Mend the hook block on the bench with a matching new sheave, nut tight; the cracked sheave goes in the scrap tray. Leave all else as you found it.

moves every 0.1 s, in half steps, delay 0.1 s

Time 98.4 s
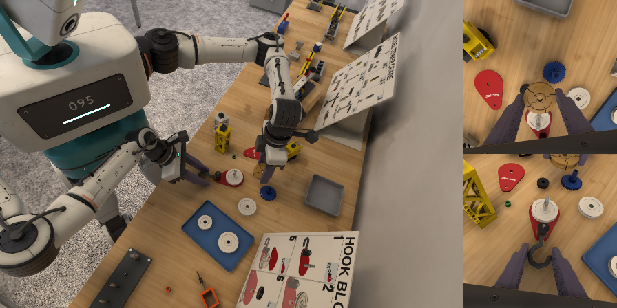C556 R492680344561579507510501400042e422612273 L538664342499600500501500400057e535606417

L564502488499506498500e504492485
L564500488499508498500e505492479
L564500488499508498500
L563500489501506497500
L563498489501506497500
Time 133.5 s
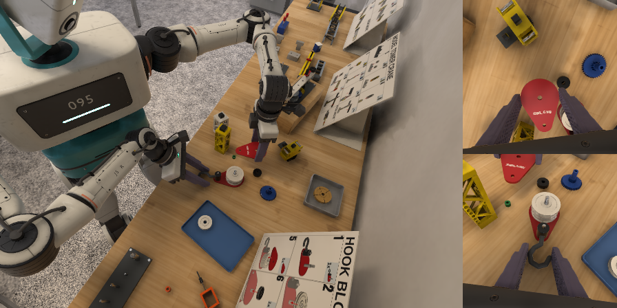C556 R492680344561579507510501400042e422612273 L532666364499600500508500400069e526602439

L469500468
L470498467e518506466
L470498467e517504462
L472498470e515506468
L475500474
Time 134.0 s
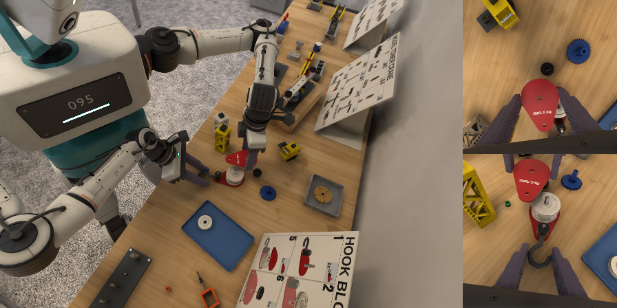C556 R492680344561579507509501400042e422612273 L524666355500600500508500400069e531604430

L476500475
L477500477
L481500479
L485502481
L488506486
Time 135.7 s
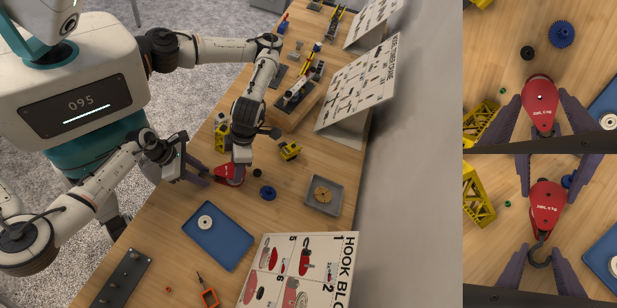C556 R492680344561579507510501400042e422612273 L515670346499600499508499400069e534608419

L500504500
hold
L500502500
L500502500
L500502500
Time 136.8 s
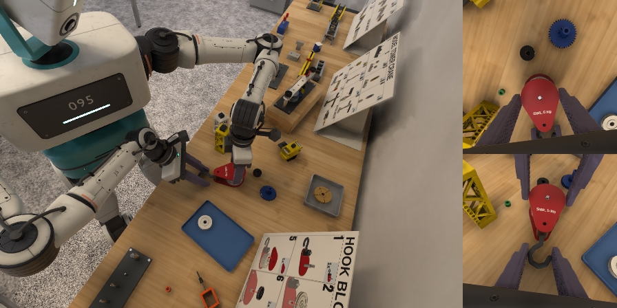C556 R492680344561579507510501400042e422612273 L515671346499600499508499400069e534609419

L500502500
L500504500
L500504500
L500504500
L500504500
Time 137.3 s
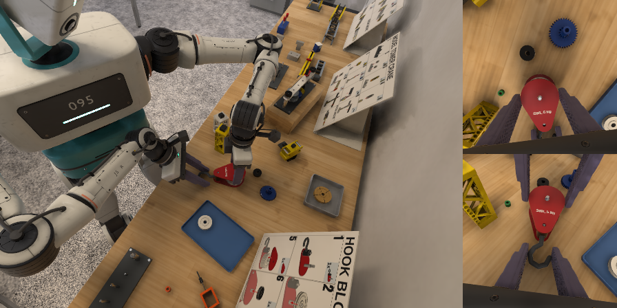C556 R492680344561579507510501400042e422612273 L515672346499600499508500400069e534609419

L500506500
L500506500
L500504500
L498502501
L498502501
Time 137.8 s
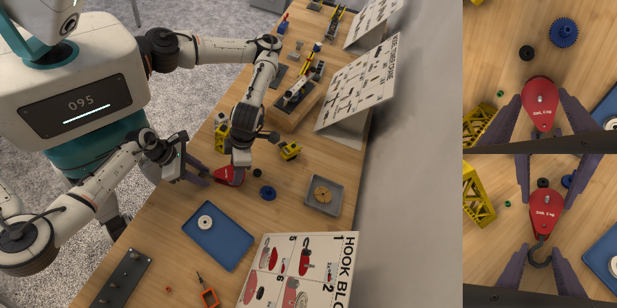C556 R492680344561579507510501400042e422612273 L515674346499600499508499400069e534609419

hold
L500502500
hold
hold
L500502500502500499514
L500502500502500499513
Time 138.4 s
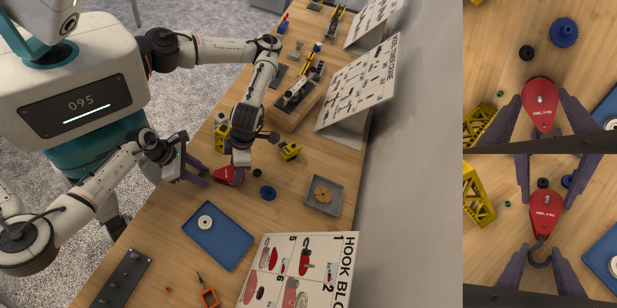C556 R492680344561579507510501400042e422612273 L515674346499600499508499400069e534609419

L500502500500500500500
hold
L500500500
hold
hold
hold
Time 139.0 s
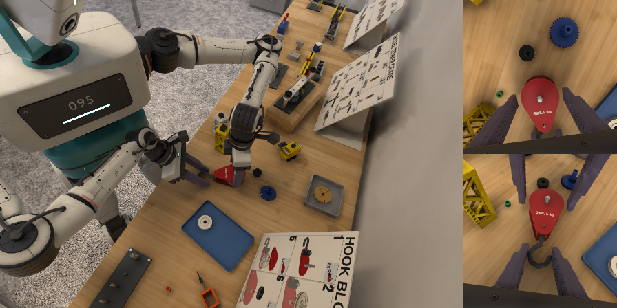C556 R492680344561579507510501400042e422612273 L515674346500600500508500400082e534610419

L500496500500498500500
L499490498500496500500
L499484498500494500500
L500480500500494500500
L501476502500490500500
L503474501500484500495
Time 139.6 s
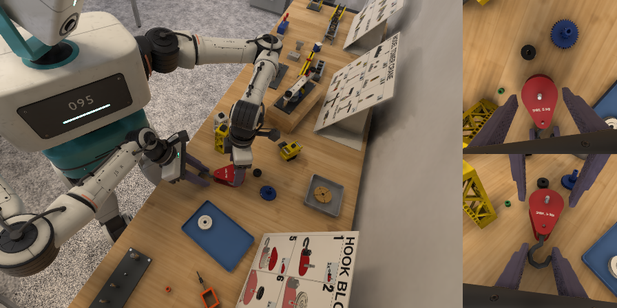C556 R492680344561579507510501400042e422612273 L515671346500600500512500401082e534609419

L511480502500480500500
L521490505500476500493
L527496508500472500500
L529498507500470500493
L532500507500468500500
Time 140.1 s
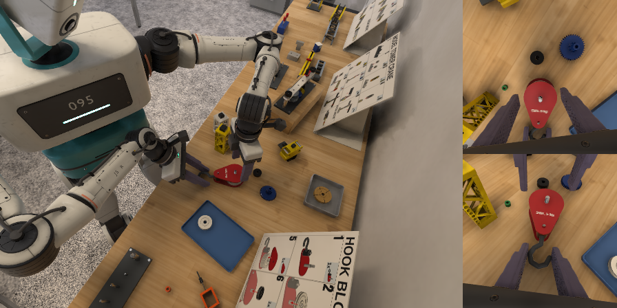C556 R492680344561579507510501400042e422612273 L519667347500600499532500405075e534607421

L532502507500468500493
L530502509500470500500
L530502509500470500495
L531506510500470500500
L530508509500470500494
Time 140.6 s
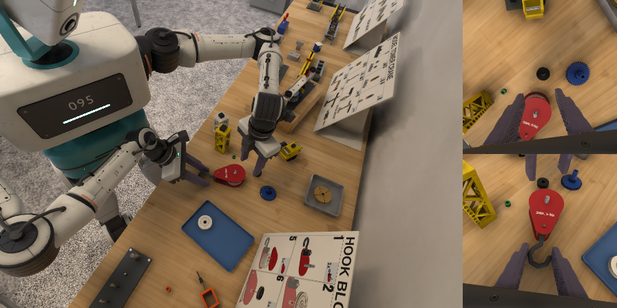C556 R492680344561579507510501400042e422612273 L528667349499600499558500419056e533607424

L529514507500470500500
L525522505501470497497
L518532505501476497500
L509538503500482500500
L506536501500488500500
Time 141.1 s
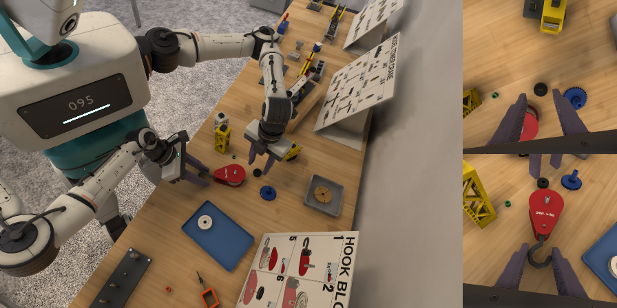C556 R492680344561579507510501400042e422612273 L535672351500600500578500437047e532607426

L503532501500492500500
L500528500e500500500
L500524500499496498497e500496500
L501516497
L499510498500498500500
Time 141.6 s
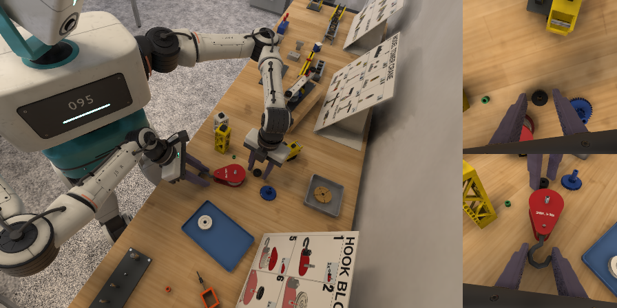C556 R492680344561579507510501400042e422612273 L536681351500600500583500444047e532608426

L500506500
hold
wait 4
L500500500500500500495
L498498501
hold
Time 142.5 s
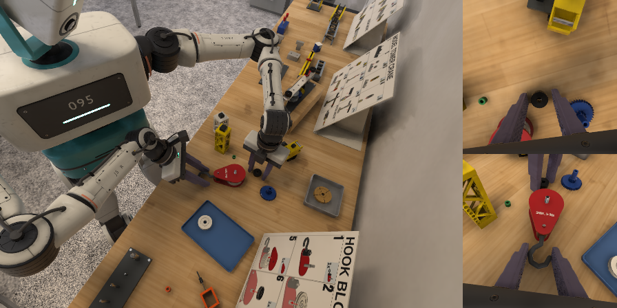C556 R492680344561579507510501400042e422612273 L536682351500600500583500445044e532608426

hold
hold
hold
L500500500500500500495
hold
L500500500500500500495
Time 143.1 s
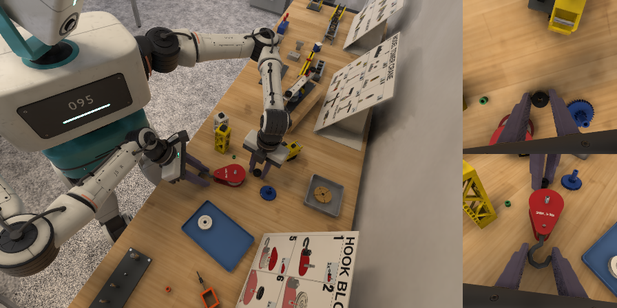C556 R492680344561579507510501400042e422612273 L536682351500600500583500445034e532608426

hold
L500500500500500500495
hold
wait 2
L500496500
L500492500
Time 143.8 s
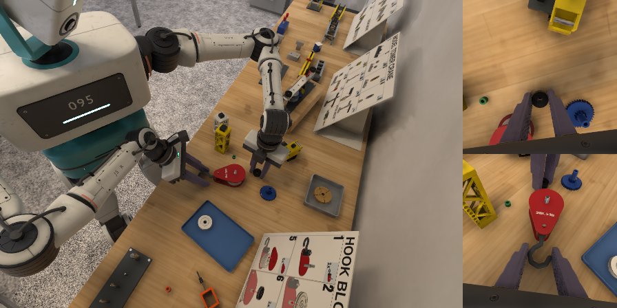C556 R492680344561579507510501400042e422612273 L536682351500600500583500445029e532608426

L500488500
L500484500
L500480500
L499478503
L498474501
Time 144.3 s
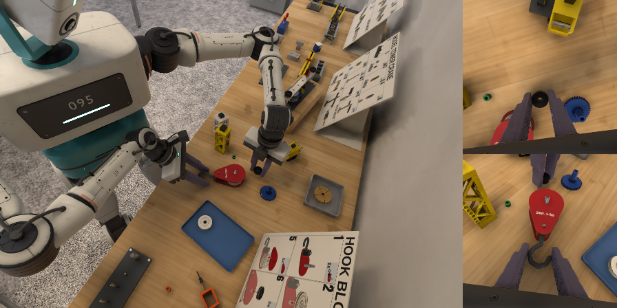C556 R492680344561579507509501400042e422612273 L536678351500600500583500445029e532608426

L497468499
L496464498
L494464499
L485466496
L474472494
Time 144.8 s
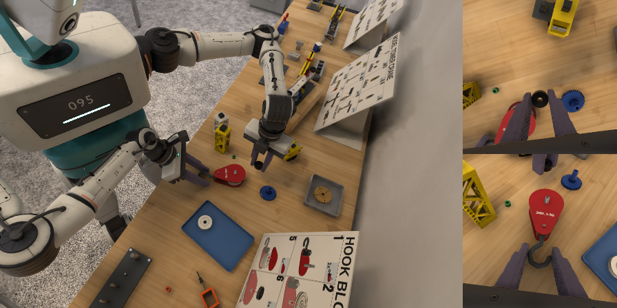C556 R492680344561579507509501400042e422612273 L534669351500600499583500445029e532606426

L464484490
L460494488
L460500488
L463500489
L464500490
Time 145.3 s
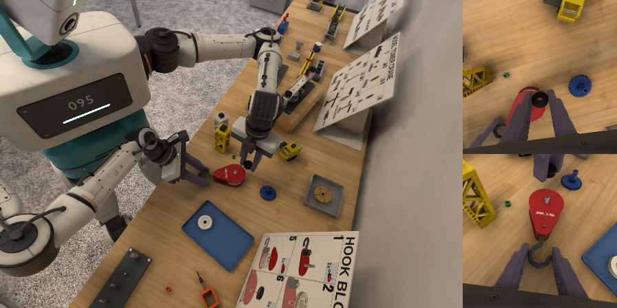C556 R492680344561579507509501400042e422612273 L525666348501600500583499445029e533606423

L468500493
L473502492
L477502494
L482506495
L489512498
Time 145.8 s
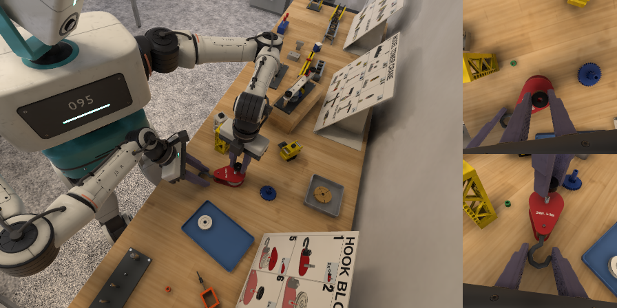C556 R492680344561579507509501400042e422612273 L517666346500600500583500445029e534607419

L493512497
L496508498
hold
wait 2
L501500502
L501502502
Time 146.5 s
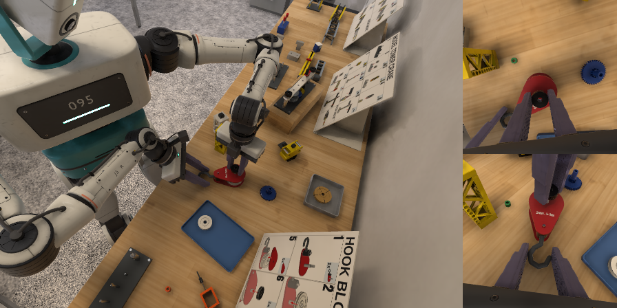C556 R492680344561579507509501400042e422612273 L516668346500600500583500445029e535608418

L501502502
L501504502
L501504502
L501504502
L500504500
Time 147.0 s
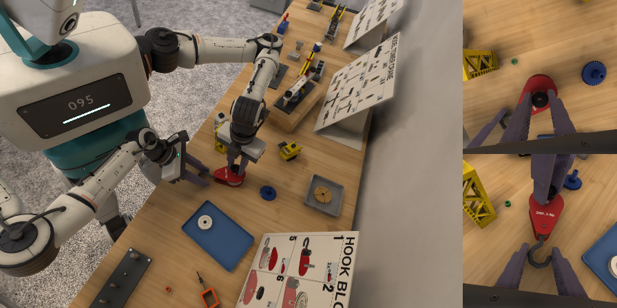C556 R492680344561579507509501400042e422612273 L516669346500600500583500445029e534608419

L500504500
L499504498
L500504500
L500504500
L500502500
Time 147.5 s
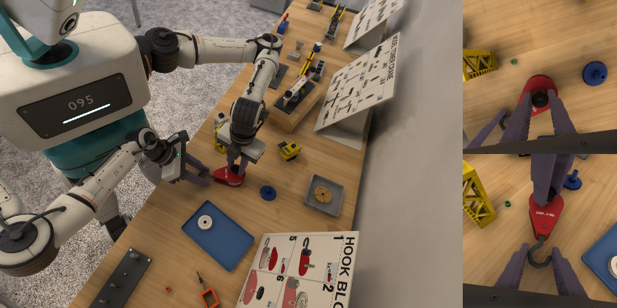C556 R492680344561579507509501400042e422612273 L516670346500600500583500445029e534609419

hold
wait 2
L500502500
hold
L500504500
L500504500
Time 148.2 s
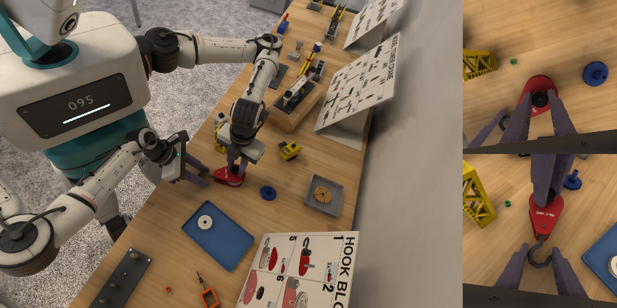C556 R492680344561579507510501400042e422612273 L516671346500600500583500445029e534609419

L500504500
L500502500
L500504500
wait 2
L500504500500520500500
L500504500500544500500
L500504500500562500500
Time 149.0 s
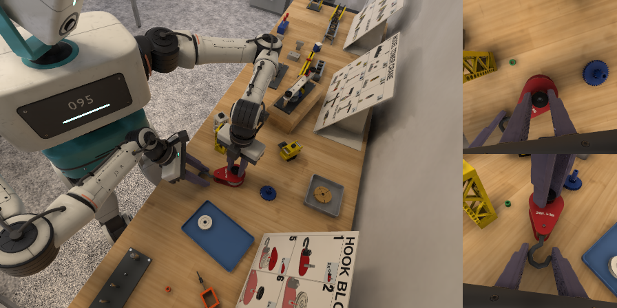C556 R492680344561579507510501400042e422612273 L516671346500600500580500440029e534609419

L498504501500572500500e501494504
L498504501500576500500
L498504501500578500500
L498504501500578500500
L498504501500578500500
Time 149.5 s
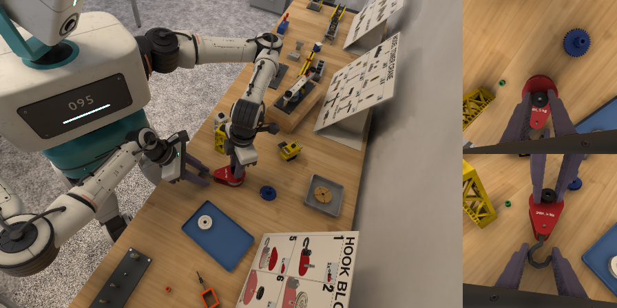C556 R492680344561579507510501400042e422612273 L516671346500600499527499404029e534608419

L498504501500578500500
L498504501500576500500
L498502501500576500500
L499502503501578502500
L499502503501578502500e500494500
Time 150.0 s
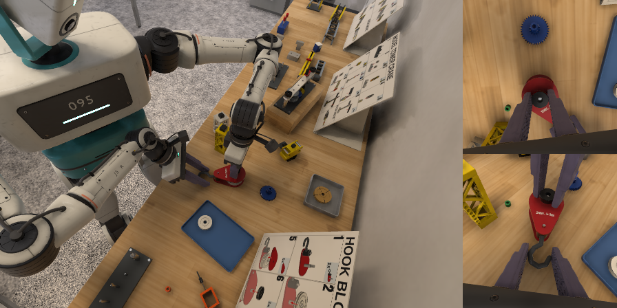C556 R492680344561579507510501400042e422612273 L516671346500600499457499410029e534609419

L499502503502578499500
L499502503502576499500
L499502503500576500500
L499502503500578500500
L501502502502578499500
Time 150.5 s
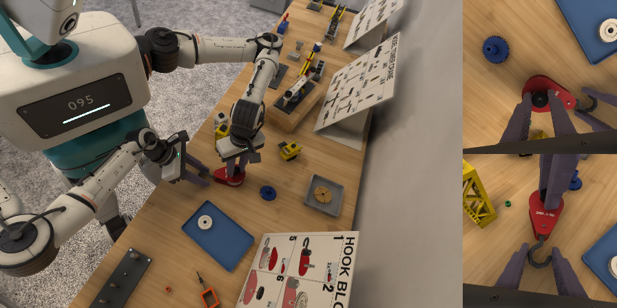C556 R492680344561579507510501400042e422612273 L516671347499600500408499462029e534608419

L501502502502576499500
L501502502500576500500
L502502503500576500500
L502502503502576499500
L502502503502576499500e502492499
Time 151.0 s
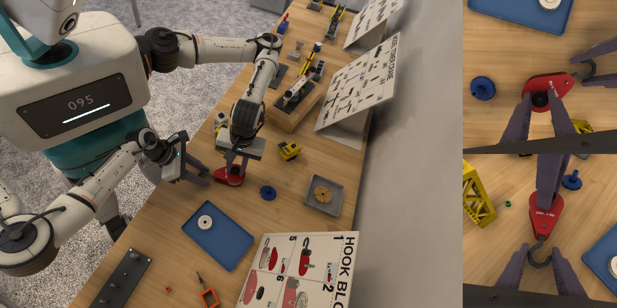C556 R492680344561579507510501400042e422612273 L516671347499600500406499533029e534609419

L501502502502576499500
L503502501500576500500
L503504501500576500500
L503504501499576498500
L503502501499576498500
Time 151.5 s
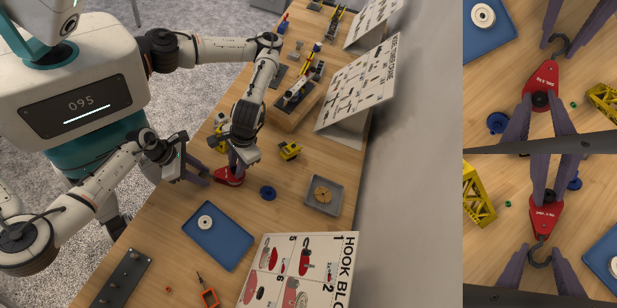C556 R493680345561579507510501400042e422612273 L516671347500600500451499587029e534608419

L503502501500576500500
L503502501500576500500
L503502501499574498500
L503502501499574498500
L502502499499576498500
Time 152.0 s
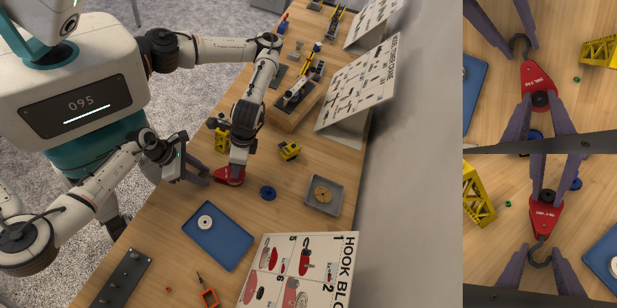C556 R493680345561579507510501400042e422612273 L516671347500600500521500598029e534608419

L502502499500576500500e501494497
L502502499500576500500
L502502499499576498500
L502502499500576500500
L500502500500574500500
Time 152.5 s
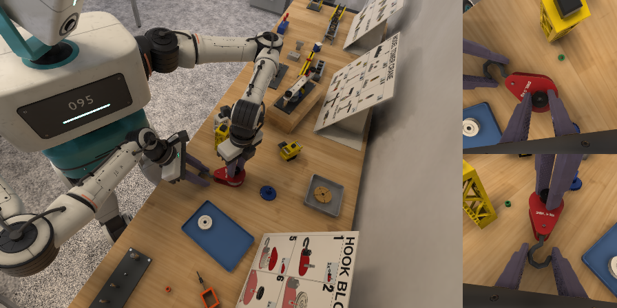C556 R493680344561579507510501400042e422612273 L516671346501600500581500559029e534607419

L500502500500566500500
L500502500500552500500
L500502500500530500500
hold
hold
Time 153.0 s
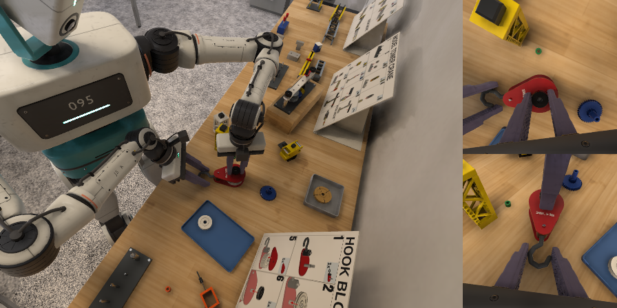C556 R493680344561579507510501400042e422612273 L516672346500600500599500510029e534608419

L500500500
L500500500500500500514
L500500500500500500511
hold
hold
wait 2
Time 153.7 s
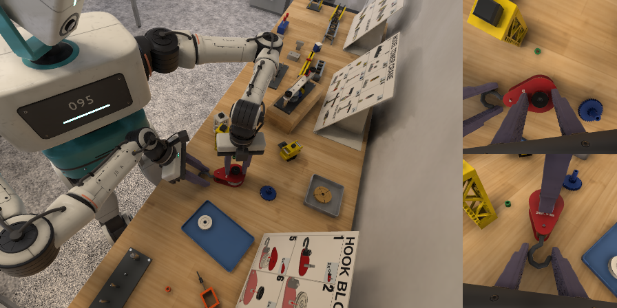C556 R493680344561579507510501400042e422612273 L516672346500600500600500510040e534608419

hold
hold
L500500500500470500500
L499500498500440500500
L499500498500418500500
L500502500500404500500e501494504
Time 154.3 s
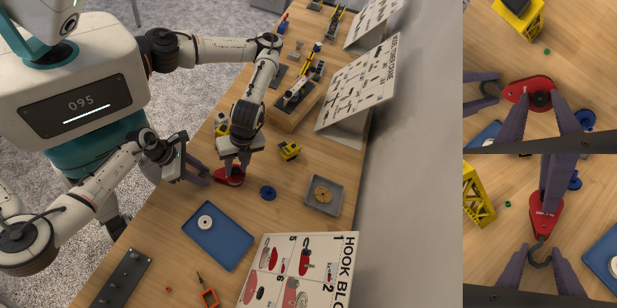C556 R493680344561579507510501400042e422612273 L516672346500600500592500539040e534608419

L500502500500398500500
L500500500500398500500
L500500500500398500500
L500500500500398500500
L500500500500398500500
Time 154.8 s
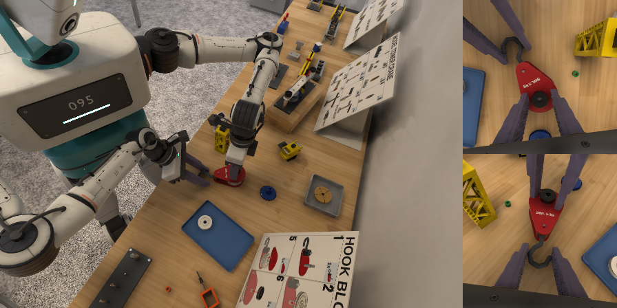C556 R493680344561579507510501400042e422612273 L516672346500600500521500598040e534608419

L500500500500396500500
L500500500502396499500
L500500500502398499500e502494496
L500500500500398500500
L500500500500398500500
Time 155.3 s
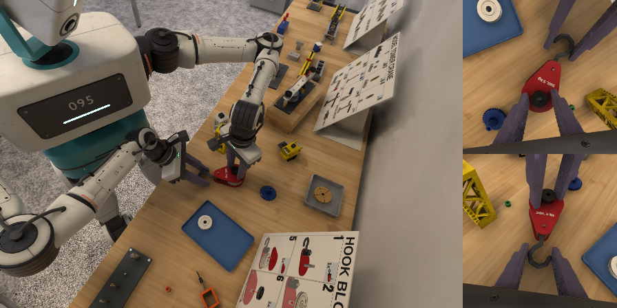C556 R493680344561579507510501400042e422612273 L516672347500600501430500572040e534608419

L500500500500398500500
L499500498500398500500
L500500500500398500500
L500500500500396500500
L502500499500396500500
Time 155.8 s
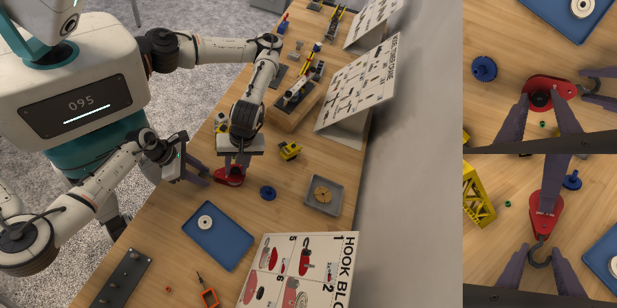C556 R493680344561579507510501400042e422612273 L516672347500600501402500483040e534608419

L502500499500398500500
L500500500500398500500e501494504
L498500501500398500500
L500500500500398500500
L500500500500398500500
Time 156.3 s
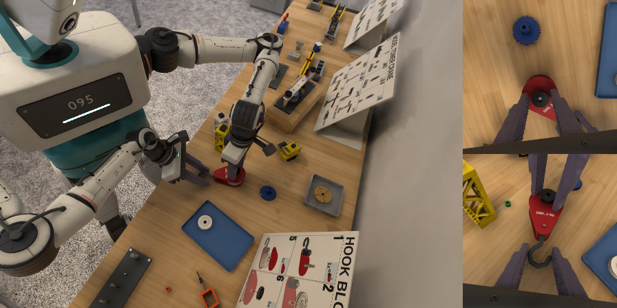C556 R493680344561579507510501400042e422612273 L516672347500600500459500409040e534608419

L500500500500398500500
L499500498498398501500
L500500500500396500500
L501498502500398500500
L500500500500412500500e501492502
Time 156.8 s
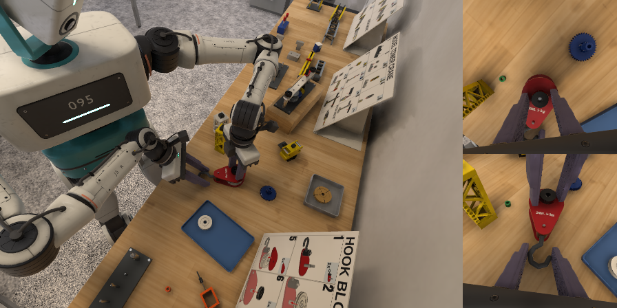C556 R493680344561579507510501400042e422612273 L516672346500600500553500415040e534609419

L498500501500430500500
L500498500500460500500
hold
hold
L500502500500500500494
